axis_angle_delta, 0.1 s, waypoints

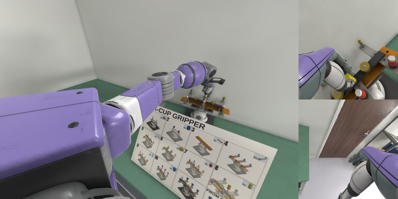R 380 -438 475, 0 0 -100, 98 -18 0, 96, tips 15 -12 123, 21 106 124, 4 106 125, -13 107 122. L 713 415 184, -1 1 -100, -96 -28 1, 7, tips 15 -36 124, 24 -55 125, 7 -60 125, -10 -43 56. Base. Head 63 32. Camera 127 80 517, 39 76 -52, 89 -45 0

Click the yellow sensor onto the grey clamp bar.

right position: 0.0 0.0 0.0; thumb: 0.0 0.0 0.0
left position: -0.1 0.0 -0.8; rotation: -0.51 -0.28 -0.81 0.3; gripper: 0.0; thumb: 0.2 -2.5 -1.1; index: -0.3 1.3 -0.6; middle: -0.1 1.3 -0.6; ring: 0.0 0.1 0.1
base: 0.0 0.0 0.0
head: -0.1 0.0
